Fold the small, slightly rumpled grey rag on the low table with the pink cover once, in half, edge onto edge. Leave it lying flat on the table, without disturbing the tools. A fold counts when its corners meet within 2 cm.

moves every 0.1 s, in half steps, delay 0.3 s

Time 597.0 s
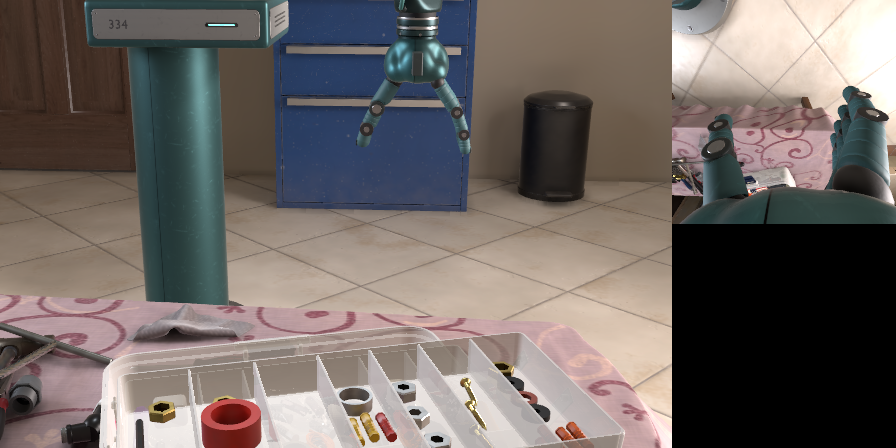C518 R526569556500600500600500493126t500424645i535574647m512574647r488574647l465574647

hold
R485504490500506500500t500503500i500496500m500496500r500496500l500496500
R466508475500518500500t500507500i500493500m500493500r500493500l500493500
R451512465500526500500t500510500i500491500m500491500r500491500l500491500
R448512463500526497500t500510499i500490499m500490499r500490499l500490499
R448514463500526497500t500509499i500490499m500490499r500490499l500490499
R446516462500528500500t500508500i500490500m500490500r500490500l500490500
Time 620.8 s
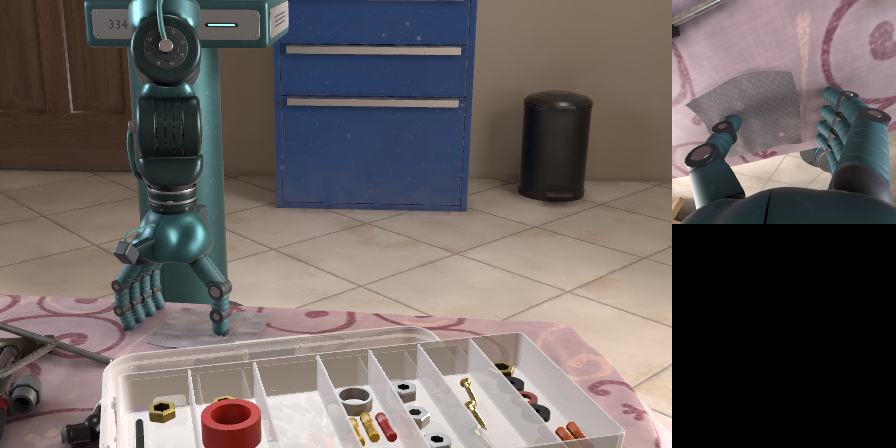C518 R445615498498600501408498540094t500439643i535551647m512552647r488551646l465552646

Ri500501500
Rt500508501
R497506503t500507501
R497504503
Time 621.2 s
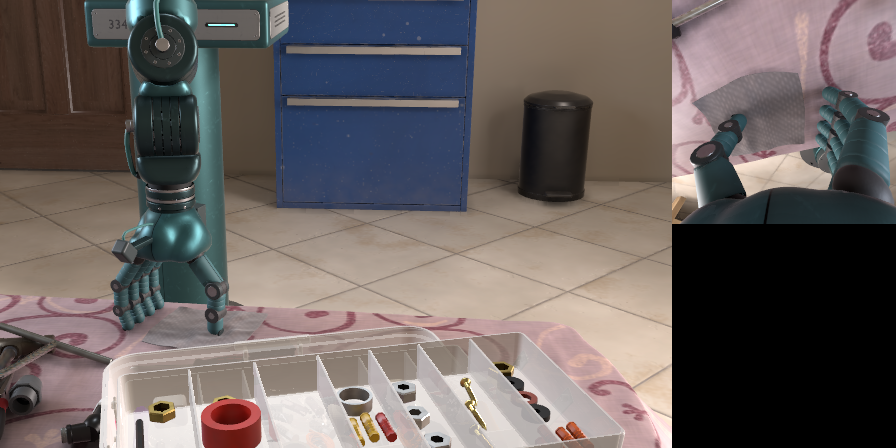C518 R445615498499600500408499540089t500444644i535551647m512551647r488551646l465552646

R499496502t500507500i500501499
R503486500t500506500
R511474496500500500500t500501500
R516466493t500497500
R512474494t500496500
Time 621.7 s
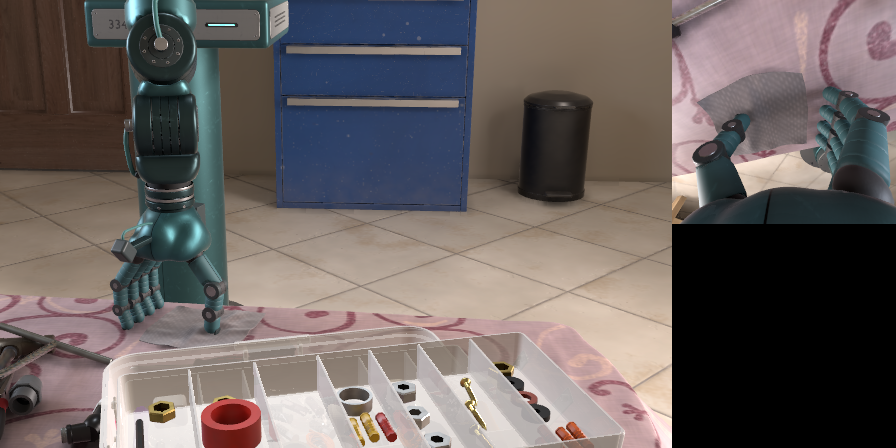C518 R445615498499600500408499540085t500449645i535552647m512551647r488551646l465552646

R504488498t500496500
hold
hold
R503496500500498500500t500500499i500498501r500498501l500498501
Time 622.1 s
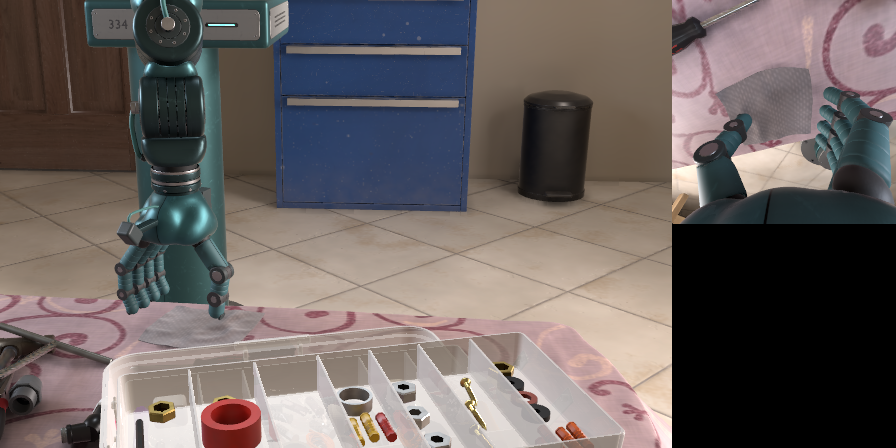C518 R447609497499600500408499540084t500449645i535552646m512551647r488551646l465552646

R506492499500496500500t500504500i500495501m500496500r500495501l500494501
R508492499500494500500t500507499i500491500m500493499r500492500l500491500
R506494499500494500500t500510500i500489500m500490500r500490500l500489500
R506496499500494500500t500509500i500489500m500489500r500489500l500489500
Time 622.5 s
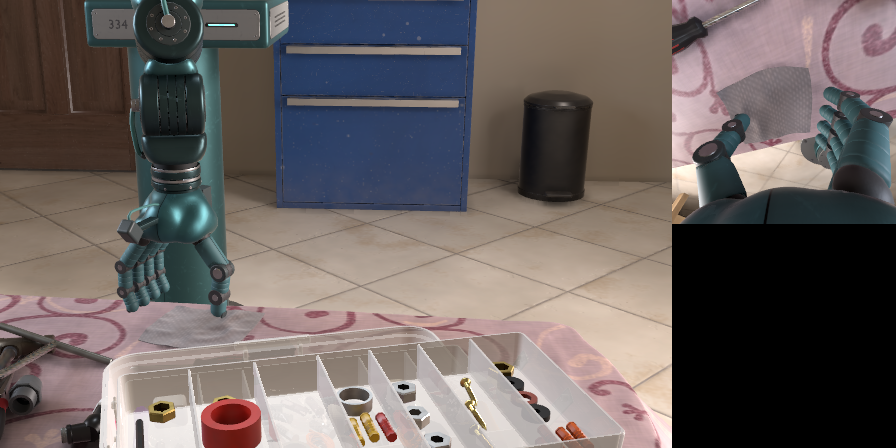C518 R448608497499600500408499539085t500447645i535551647m512551647r488550647l465551646

R507496501500494500500t500507500i500489500m500489500r500488500l500489500
R507498501500494500500t500506500i500488500m500488500r500488500l500489500
R506498499500494500500t500507500i500488500m500488500r500488500l500488500
R507500501500494500500t500509500i500488500m500488500r500488500l500488500
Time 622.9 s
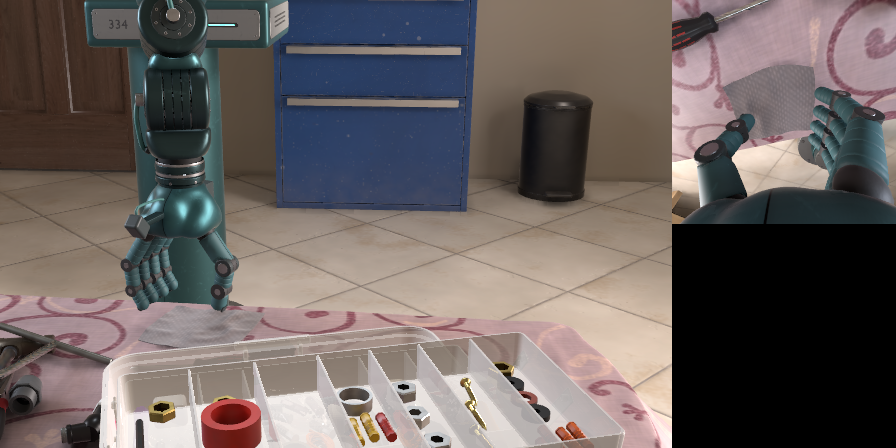C518 R449607497499600500406499535066t500455644i535539647m512540647r488539647l465539647

R508500499500494500500t500511500i500495500m500490500r500494500l500495500
R507502501500494500500t500512500i500495500m500495500r500495500l500495500
R507504501500494500500t500512500i500497500m500497500l500497500
R507506501500494500500t500503500
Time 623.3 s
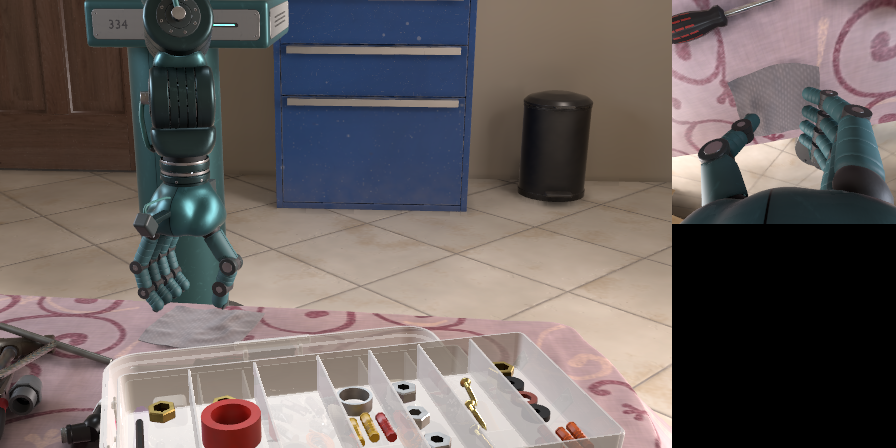C518 R451606497499600500405499530045t500462645i535525647m512526647r488525647l465525647

R507506498500494500500t500511497i500494499m500494499r500494499l500494499
R506508499500496500500t500503500i500499500m500499500r500499500l500499500
R506508499500496500500t500502500i500499500
R506510499500494500500t500509498i500498499m500498499r500498499l500498499
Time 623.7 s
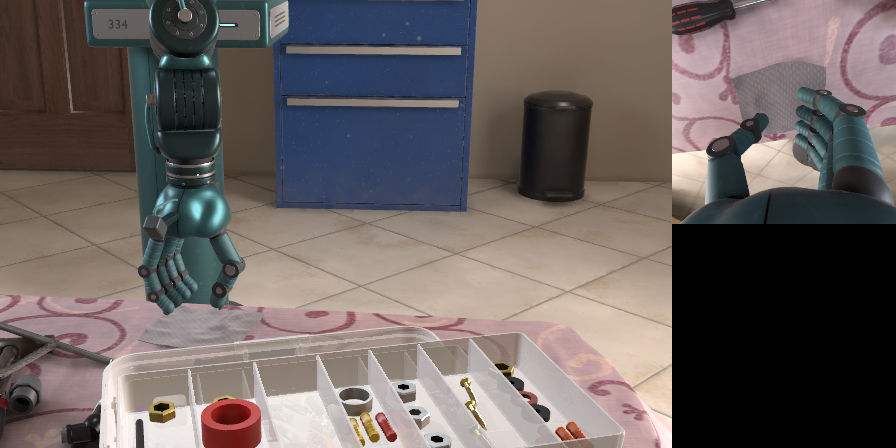C518 R452607497499600500403499526032t500471645i535522647m512522647r488521647l465522647

R506510499500494500500t500502500i500501500m500501500r500501500l500501500
hold
hold
R500500500
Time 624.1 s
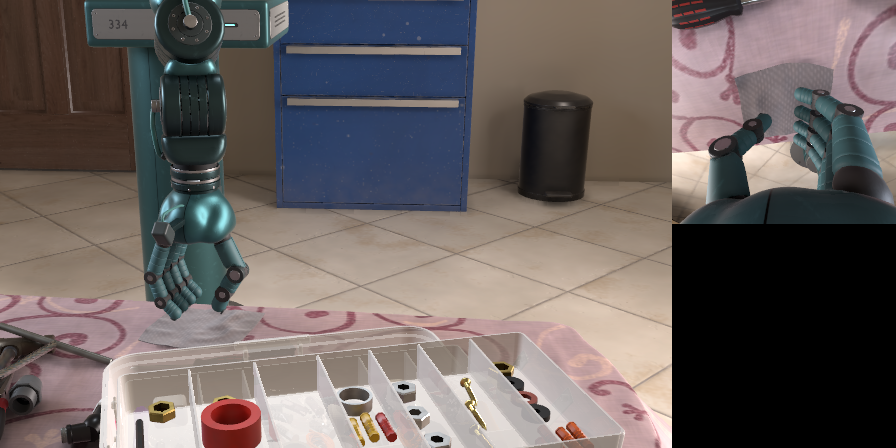C518 R453609497499600500403499523026t500476644i535520646m512520646r488520647l465520646

Rr500501500
R500502500
R500510500
R500518500
R500520500
R500516500
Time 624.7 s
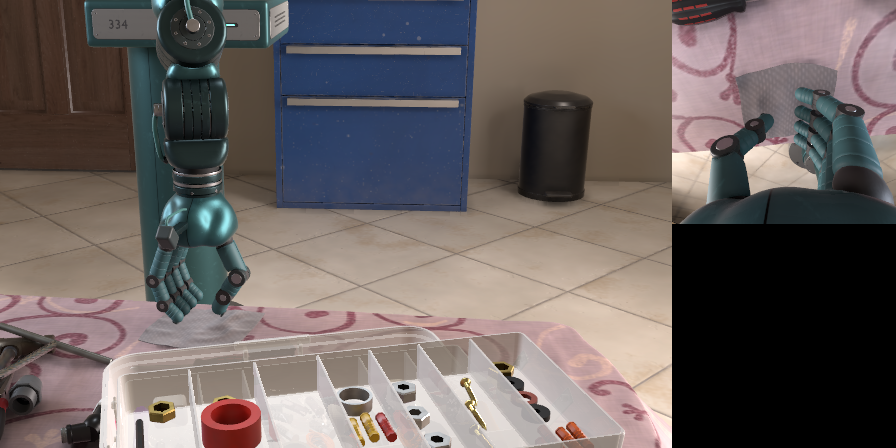C518 R454610497499600500402499521025t500477644i535521646m512521646r488521647l465521646

R500514500
R500512500
hold
R500504500t500499501
